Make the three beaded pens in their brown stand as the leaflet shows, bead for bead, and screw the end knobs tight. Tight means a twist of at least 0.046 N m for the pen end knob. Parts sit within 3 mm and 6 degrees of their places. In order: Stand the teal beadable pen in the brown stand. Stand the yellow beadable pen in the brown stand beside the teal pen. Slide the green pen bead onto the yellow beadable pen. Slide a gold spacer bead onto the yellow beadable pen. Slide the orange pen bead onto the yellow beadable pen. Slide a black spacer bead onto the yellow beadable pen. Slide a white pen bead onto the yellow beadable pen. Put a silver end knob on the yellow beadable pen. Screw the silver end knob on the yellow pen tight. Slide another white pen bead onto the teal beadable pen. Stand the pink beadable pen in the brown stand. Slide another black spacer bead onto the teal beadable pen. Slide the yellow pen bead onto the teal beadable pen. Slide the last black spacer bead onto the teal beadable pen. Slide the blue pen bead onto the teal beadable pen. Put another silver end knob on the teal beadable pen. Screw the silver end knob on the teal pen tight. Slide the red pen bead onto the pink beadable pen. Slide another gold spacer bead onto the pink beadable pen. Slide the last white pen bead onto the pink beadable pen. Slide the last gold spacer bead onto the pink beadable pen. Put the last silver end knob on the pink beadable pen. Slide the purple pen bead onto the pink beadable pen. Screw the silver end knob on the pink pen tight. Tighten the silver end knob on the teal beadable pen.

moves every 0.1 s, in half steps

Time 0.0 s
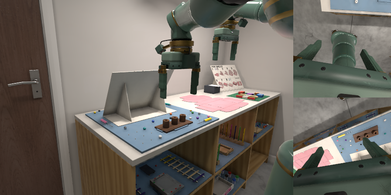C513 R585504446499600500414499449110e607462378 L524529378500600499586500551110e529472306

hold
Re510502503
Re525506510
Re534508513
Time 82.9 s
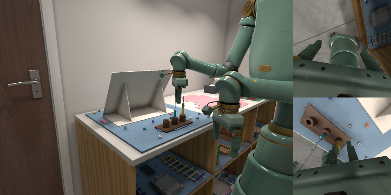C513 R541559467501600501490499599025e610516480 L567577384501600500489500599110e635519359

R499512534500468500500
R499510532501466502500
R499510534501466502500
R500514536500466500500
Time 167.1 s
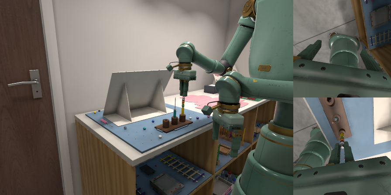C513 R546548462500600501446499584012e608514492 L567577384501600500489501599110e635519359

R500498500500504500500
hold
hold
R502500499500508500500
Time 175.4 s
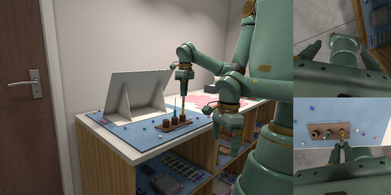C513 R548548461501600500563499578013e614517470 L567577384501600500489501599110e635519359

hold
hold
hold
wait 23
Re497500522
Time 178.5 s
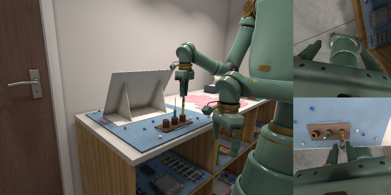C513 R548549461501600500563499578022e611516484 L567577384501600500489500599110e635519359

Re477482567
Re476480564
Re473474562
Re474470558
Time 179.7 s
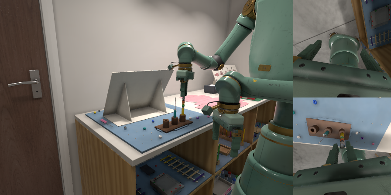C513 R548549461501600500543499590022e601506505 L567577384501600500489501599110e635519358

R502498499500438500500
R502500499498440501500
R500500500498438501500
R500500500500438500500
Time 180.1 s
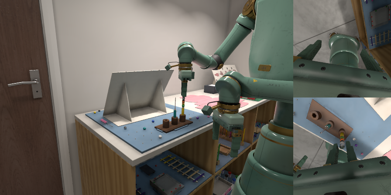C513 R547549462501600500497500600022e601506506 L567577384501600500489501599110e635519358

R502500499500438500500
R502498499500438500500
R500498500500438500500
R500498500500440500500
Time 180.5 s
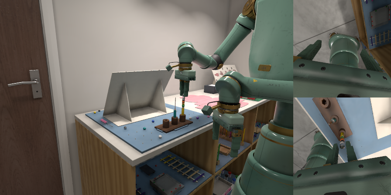C513 R546548462501600501453499588022e601506506 L567577384501600500489501599110e635519358

R500500500500438500500
R500500500500438500500
R500500500500438500500
R500498500500438500500
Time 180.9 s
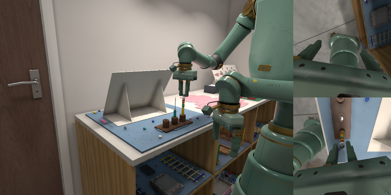C513 R546549462500600501419500558022e601506506 L567577384501600500489501599110e635519358

R500498500500438500500
R500498500500438500500
R500500500500438500500
R502500499500438500500
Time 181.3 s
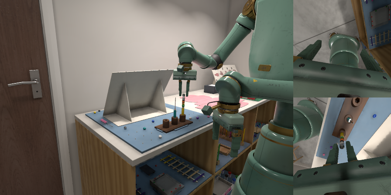C513 R545548461500600501401499515022e600506506 L567577384501600500489501599110e635519358

R502500499500438500500
R500500500500438500500
R500500500500438500500
R500498500500438500500
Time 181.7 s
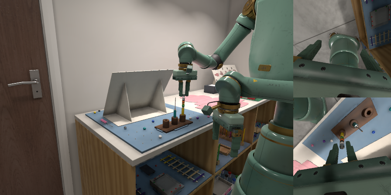C513 R545549460499600501405499469022e601506506 L567577384501600500489501599110e635519358

R500498500500438500500
R500500500500438500500
R502500499500438500500
R502500499500450500500
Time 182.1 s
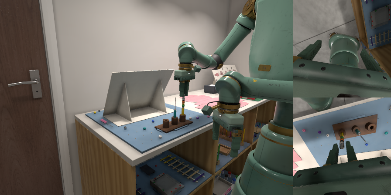C513 R545549459499600500429499430022e601506506 L567577384501600500489501599110e635519358

R500498500500474500500
hold
hold
R500500500
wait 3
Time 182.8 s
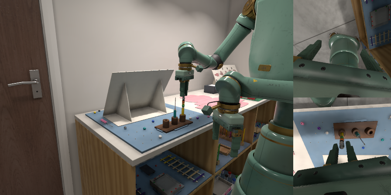C513 R545548459499600500437499422022e601506506 L567577384501600500489501599110e635519358

R501500502500500500497
R501500502500500500497
R500500500500500500497
hold
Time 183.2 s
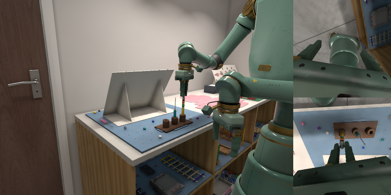C513 R545549459499600500437499422016e601506506 L567577384501600500489501599110e635519358

R502498499500500500497
hold
R500498500500500500497
R500500500
R500500500500500500497
R500500500500500500497
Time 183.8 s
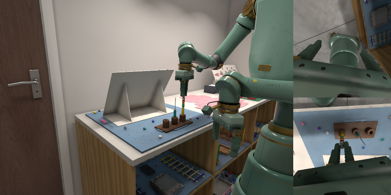C513 R545549459499600500437499422013e601506506 L567577384501600500489501599110e635519358

R500498500500500500497
hold
R502498499500500500497
hold
hold
R500500500
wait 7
R500498500500516500500
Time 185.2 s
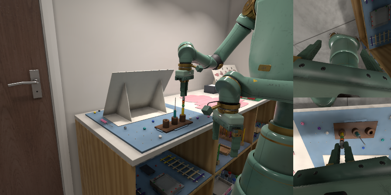C513 R545549459499600500437499422013e601506506 L567577384501600500489501599110e635519358

R500498500500546500500
R502500499500570500500
R503500501500580500500
R502500499500580500500
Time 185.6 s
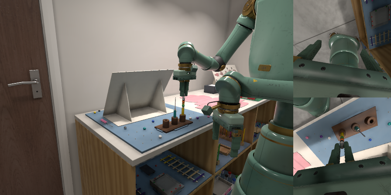C513 R545548460499600500410499457013e603509502 L567577384501600500489501599110e635519358

R502500499500580500500
R502500499500578500500
R502500499502578499500
R502500499502580499500
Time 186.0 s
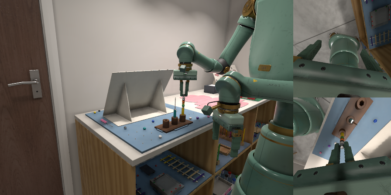C513 R545549461500600501401500516013e607512495 L567577384501600500489501599110e635519358

R500500500500580500500
R500500500500578500500
R502500499502578499500
R502498499502580499500
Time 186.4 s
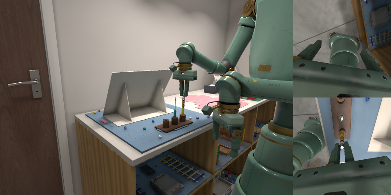C513 R546549462501600501427500568013e609515488 L567577384501600500489501599110e635519358

R502498499501580502500
R502500499501578502500
R500500500502578499500
R500500500502578499500
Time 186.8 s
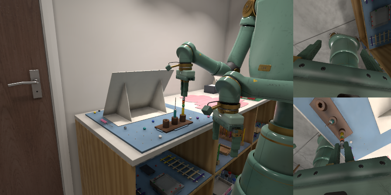C513 R547549462501600501479500598013e612516479 L567577384501600500489501599110e635519358

R500500500500578500500
R502500499500580500500
R500500500500500500500
hold
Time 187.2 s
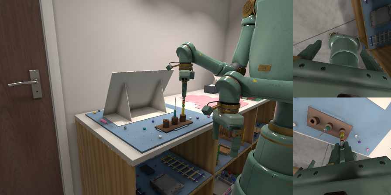C513 R548549461501600500516500599013e614517472 L567577383501600500489500599110e635519358

hold
hold
hold
R500500500500500500509
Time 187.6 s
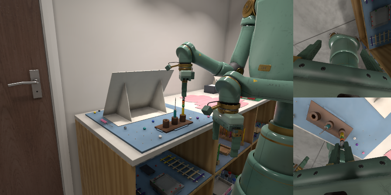C513 R548549462501600500508500600013e613517473 L567577384501600500489501599110e635519358

hold
hold
hold
R502498499
hold
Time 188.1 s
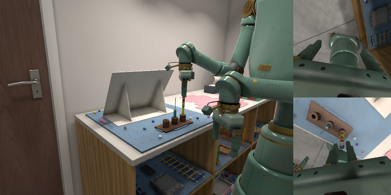C513 R548549462502600500508500600022e613517473 L567577383501600500489500599110e635519358

hold
hold
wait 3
Re499500509
Re491498539
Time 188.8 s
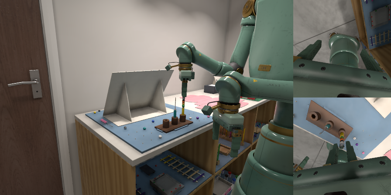C513 R548549462501600500508500600022e613517474 L567577383501600500489500599110e635519358

Re484494567
Re480488575
Re479484571
Re477482567
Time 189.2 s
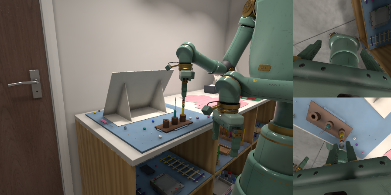C513 R548549462501600501508499600022e609514489 L567577384501600500489501599110e635519358

Re476478564
Re475474560
Re472470559
Re475470549
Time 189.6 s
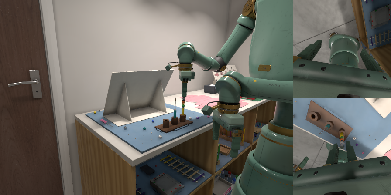C513 R548549462501600501508499600022e604509502 L567577384501600500489501599110e635519358

hold
hold
hold
hold
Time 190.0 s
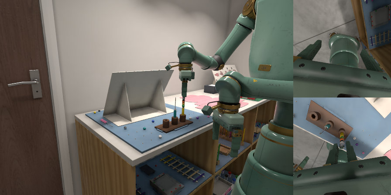C513 R548549462502600500508500600022e602507505 L567577384501600500489500599110e635519358

R500500500500484500500
R500500500500458500500
R500498500500442500500
R500498500500438500500
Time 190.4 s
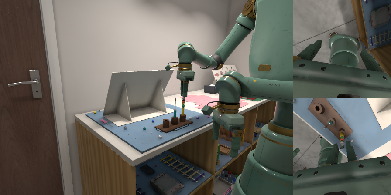C513 R547549462501600501476500597022e601506506 L567577384501600500489501599110e635519358

R500500500500438500500
R500500500500440500500
R500500500500438500500
R500498500500438500500
